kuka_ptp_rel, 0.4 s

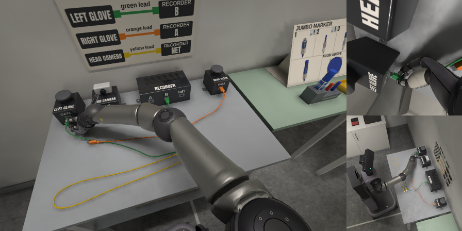R joints 84 2 73 49 109 24 -11, 675 171 45, 63 77 -6, -7 -1 -100, 5, tips 11 30 105, 19 47 105, 5 48 105, -8 36 47. Torso joints 679. Base. Head -26 50. Camera 120 -35 568, 58 -29 -76, -44 -90 0

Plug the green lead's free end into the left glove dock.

PTP_REL {A1 -0.11, A2 -0.16, A3 0.28, A4 -0.42, A5 0.12, A6 0.23, A7 -0.38}
GRIP(0.0)
SET_thumb({thumb_x 1.4, thumb_y 1.0, thumb_z -0.8})
SET_index({index_x -0.1, index_y -0.9, index_z -0.1})
